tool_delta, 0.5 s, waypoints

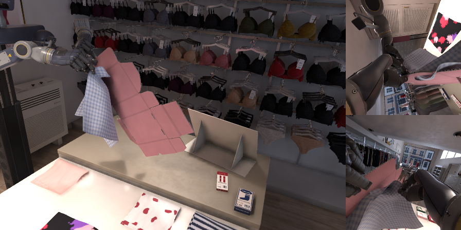R -311 265 958, 68 69 24, 73 -59 -34, 0, tips 10 44 123, 21 41 122, 6 57 130, -10 43 56, -22 42 51. L -323 253 1075, 75 58 -32, 36 5 93, 0, tips 13 -39 125, 26 -48 124, 9 -54 124, -10 -43 56, -22 -42 51. Base. Camera 820, 3 41 91, 100 -7 0

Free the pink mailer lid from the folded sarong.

R490488510504500502500t506511496i500499500m499484492r500500500l500500500 L499499499500499500500t507469485i494510495m496513492r500500500l500500500 B500500500
